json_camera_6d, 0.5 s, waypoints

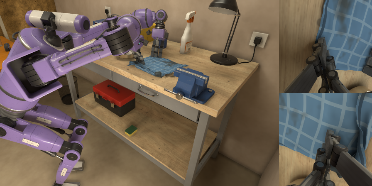R 4 -202 1182, 23 68 69, -69 62 -38, 0. L 112 -255 1263, -12 97 21, -29 17 -94, 0. Camera 1397, 0 -84 -55
{"right": {"position": [0.004, -0.202, 1.182], "rotation": [0.686, 0.390, -0.614, -0.689, 0.620, -0.376], "gripper": 0.000}, "left": {"position": [0.112, -0.255, 1.263], "rotation": [0.950, 0.176, -0.260, -0.289, 0.166, -0.943], "gripper": 0.000}}

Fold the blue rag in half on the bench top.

{"right": {"position": [-0.030, -0.184, 1.158], "rotation": [0.687, 0.389, -0.614, -0.690, 0.615, -0.382], "gripper": 0.000}, "left": {"position": [0.113, -0.252, 1.265], "rotation": [0.949, 0.178, -0.258, -0.288, 0.169, -0.943], "gripper": 0.000}}
